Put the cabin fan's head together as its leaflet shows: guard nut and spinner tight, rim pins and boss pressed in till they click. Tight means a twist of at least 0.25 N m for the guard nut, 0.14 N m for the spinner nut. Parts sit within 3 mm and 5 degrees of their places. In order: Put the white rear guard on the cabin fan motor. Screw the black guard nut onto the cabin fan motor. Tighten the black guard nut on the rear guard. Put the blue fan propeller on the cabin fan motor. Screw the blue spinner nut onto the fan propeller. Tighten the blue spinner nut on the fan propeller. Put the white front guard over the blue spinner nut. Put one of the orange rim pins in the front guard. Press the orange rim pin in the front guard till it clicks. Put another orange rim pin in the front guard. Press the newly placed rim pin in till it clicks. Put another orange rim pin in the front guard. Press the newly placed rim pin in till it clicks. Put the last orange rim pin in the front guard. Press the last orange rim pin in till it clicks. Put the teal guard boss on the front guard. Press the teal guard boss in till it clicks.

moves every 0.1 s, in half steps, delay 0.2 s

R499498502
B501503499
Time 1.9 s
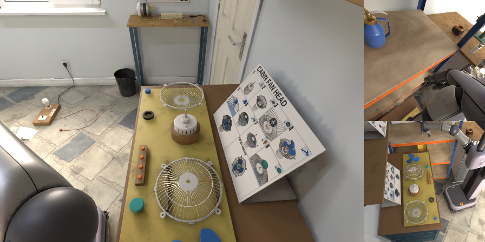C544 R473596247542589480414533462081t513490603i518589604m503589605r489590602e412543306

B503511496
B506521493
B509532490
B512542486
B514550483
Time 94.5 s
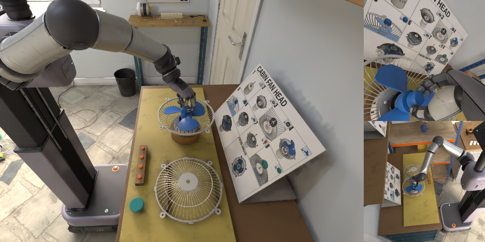C544 R507618391500600500574500433021t512521604i520555605m506555605r492536547e452534352

R501500503499636502500
R501500503499636502500
R501500503500636500500
R501500503500636500500
R499500502500636500500t505511497m499495498
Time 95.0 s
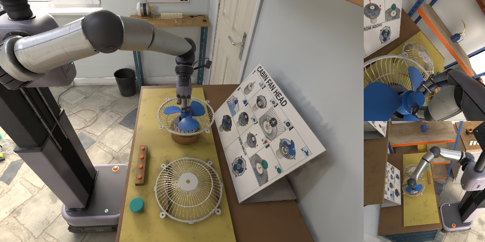C544 R507618392500600500481500402021t511522604i520555605m506555605r492536547e459544369

R499500502500636500500
R500500500500636500500
R500498500500636500500
R500498500499636502500
R498500499499636502500
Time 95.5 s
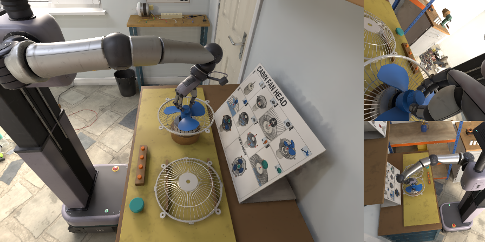C544 R507618392500600500406501465021t514522604i520556605m505555605r492536547e462559375

R498500499500636500500
R498500499500636500500t501510498m500496499e476484363
R498498499502636501500e462494352
R498498499503638499500
R498498499501638498500
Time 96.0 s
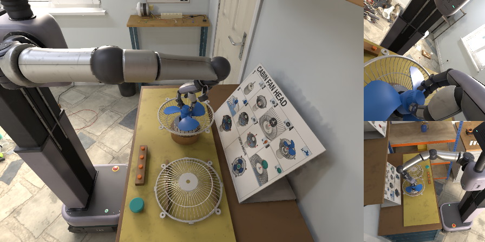C544 R508619392500600499421501561021t514522604i520556605m505555604r492536547e461560359

R497498501501638498500
R499498502503636499500
R499498502503634499500
R498498503503630499500e456400490
R497498505501616498500
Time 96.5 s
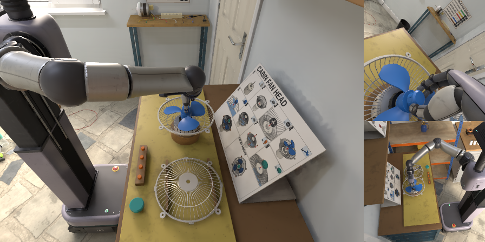C544 R508618392500600498512502599021t513522604i520556605m505555605r492536547e449554333

R496500507503598499500
R497500505503588499500
R497498501501566498500
R499496497497540498500
hold
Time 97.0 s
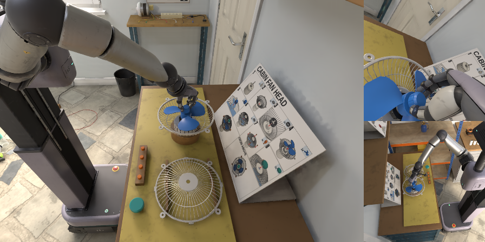C544 R507619392499600501579500561021t511521604i519554605m504555605r492536547e444528343

hold
R500498500500500500500
hold
Rt501510498i499495499
R499498502500498500500t500505499i500498500m500499500
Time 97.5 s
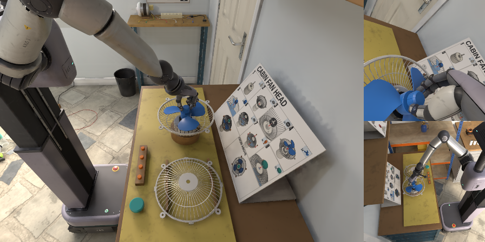C544 R508618392500600500586500551021t513521605i520555605m505555605r492536547e443521355

R499498502500496500500t500499500i500501500m500501500
R499498502500494500500t500498500i500502500m500502500
R499498502500490500500t500497500i500503500m500503500
R497500505500462500500t500496500i500504500m500504500
R497500508499424502500t500495500i500506500m500507500r500499503e508600373
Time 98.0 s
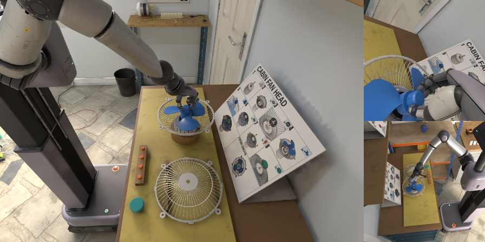C544 R508618392500600500585500553025t513519605i520557605m505557605r492536547e443521354

R500500500500392500500r500498505e512642364
R503498492501376498500r500498506
R502496489501368498500t499499500i500502500m501501500r500499505
R499496497503366499500r500500504e546608514
R498496503502366501500
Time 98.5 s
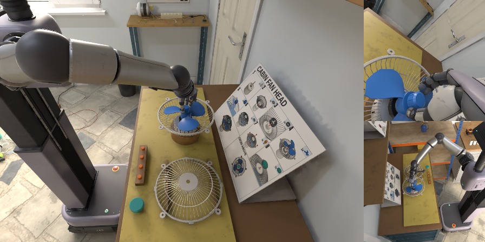C544 R508619392500600499524501597037t513514605i520563605m505564605r492534553e447547332

R496500502502366501500
R496498502502366501500
R495498504500366500500
R497498505500366500500
R497498505497366501500
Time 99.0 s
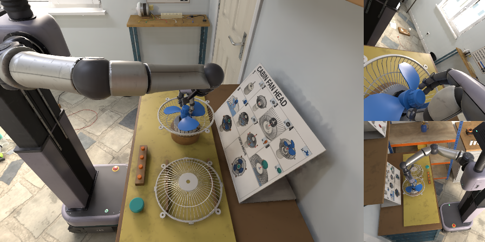C544 R508618391500600501431500572037t512514605i520564605m506564605r492534555e459561350

R497498505497366501500
R497496505497368501500
R497494505498366499500
R498494503497366498500
R499494502497366498500e493440503
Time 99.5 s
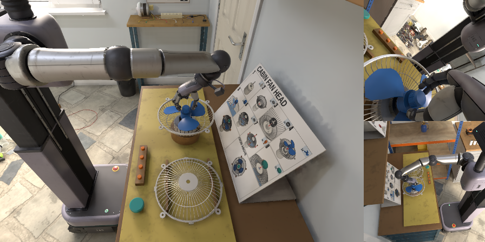C544 R508619392499600501400500490037t512514605i520564605m506564605r492534555e463565371

R498496499498366499500
R498498499498366499500
R497498501500368500500
R497498501500368500500
R497496501500368500500
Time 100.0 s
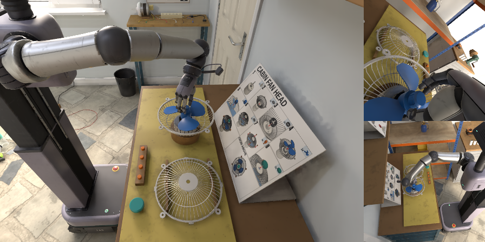C544 R508619392500600500457500410037t512514605i520564605m506564605r492534555e461553371

R496498502500368500500
R496498502500368500500
R496498502500368500500
R496498502500368500500
R496498502500368500500
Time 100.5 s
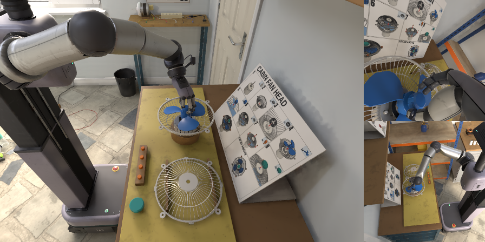C544 R508618391500600500553500415037t512514605i520564605m506564605r492534555e456541358

R496498502500368500500
R496498502498396499500
R498498503499438497500
hold
R501498503
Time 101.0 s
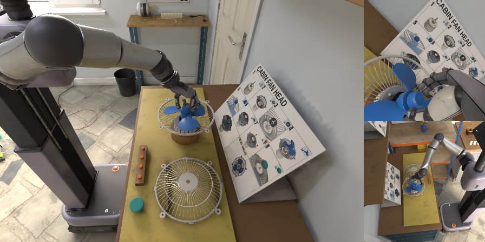C544 R507618392500600500600500494037t512514605i520564605m506564605r492534555e447538338

hold
Rt500502500i500499500
R497500501500504500500t500506500i500495500m500495500
R499500502500506500500
R499500502500508500500t500505500i500495500m500495500
